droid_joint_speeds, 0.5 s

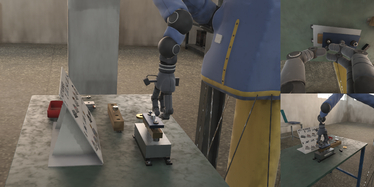R joints 118 -13 -117 95 -58 26 -64, 615 284 159, -1 -6 -100, -16 -99 6, 3, tips 0 -15 159, 15 13 161, -15 8 158. Torso joints 725. Base. Camera 1184 1355 604, -39 -88 -29, -92 39 5

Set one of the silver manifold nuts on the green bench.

[-0.35, -0.05, 0.25, -0.02, -0.25, -0.24, 1.74, 1.00, 0.000, 0.000, 0.000, 0.000, 0.000, 0.000, 0.000, 0.000, 0.000, 0.002, 0.000, 0.000, 0.000]
